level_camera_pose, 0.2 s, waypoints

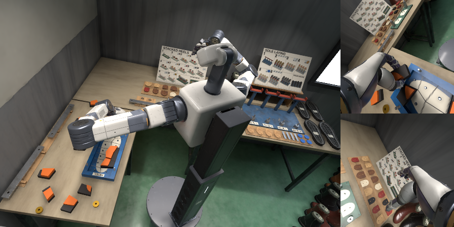R 313 689 1349, 0 100 0, -50 0 86, 96, tips 15 -12 123, 21 106 124, 4 106 125, -13 107 122, -28 104 102. L -156 973 899, -1 100 0, -56 -1 -83, 39, tips 15 -20 124, 23 -73 125, 7 -74 125, -10 -43 56, -22 -42 51. Camera 1066, 11 68 73, 99 -16 0
R578672587500600500450500586096t500500500i500500500m500500500r500500500l500500500 L461743475499600500444499417039t500500500i500500500m500500500r500500500l500500500

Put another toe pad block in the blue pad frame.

L461744471498600500472499404024t502484497i499507499m499509497l501502501
